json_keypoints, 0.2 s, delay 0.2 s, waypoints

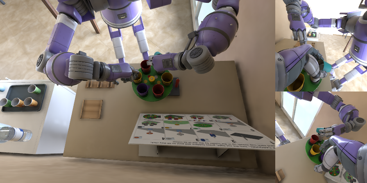R 479 -50 163, 0 0 -100, -17 99 0, 60, tips 15 9 124, 24 84 126, 6 84 125, -10 40 66. L 411 116 155, -64 2 -76, 2 100 1, 37, tips 14 -19 125, 24 -70 125, 7 -72 125, -10 -41 62. Camera 782 16 721, -39 -4 -92, 20 97 -13
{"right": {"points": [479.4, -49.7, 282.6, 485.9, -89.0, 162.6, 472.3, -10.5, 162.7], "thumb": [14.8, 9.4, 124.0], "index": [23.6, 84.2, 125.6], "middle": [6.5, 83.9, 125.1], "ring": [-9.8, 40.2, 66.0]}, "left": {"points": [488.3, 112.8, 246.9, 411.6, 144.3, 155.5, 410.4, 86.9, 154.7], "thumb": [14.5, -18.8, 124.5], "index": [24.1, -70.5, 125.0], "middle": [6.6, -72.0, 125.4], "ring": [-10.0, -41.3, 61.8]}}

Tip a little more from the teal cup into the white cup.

{"right": {"points": [479.1, -49.1, 283.0, 485.6, -88.3, 163.0, 472.0, -9.8, 163.0], "thumb": [14.9, 10.1, 124.0], "index": [23.6, 84.3, 125.6], "middle": [6.4, 84.1, 125.1], "ring": [-9.8, 40.2, 66.1]}, "left": {"points": [495.7, 113.0, 239.9, 411.9, 137.3, 154.7, 411.0, 94.0, 154.2], "thumb": [14.8, -21.5, 123.5], "index": [23.8, -68.8, 125.7], "middle": [6.6, -70.5, 124.8], "ring": [-10.0, -41.3, 61.7]}}
